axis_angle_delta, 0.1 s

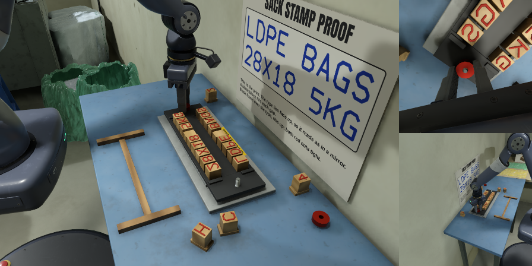R 474 145 47, 0 0 -100, -38 -93 0, 28. Camera 387 -552 460, 15 80 -59, 98 -18 -1

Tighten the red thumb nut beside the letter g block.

position: 0.1 0.0 -0.1; rotation: -0.01 0.01 -1.00 5.2; gripper: 1.6
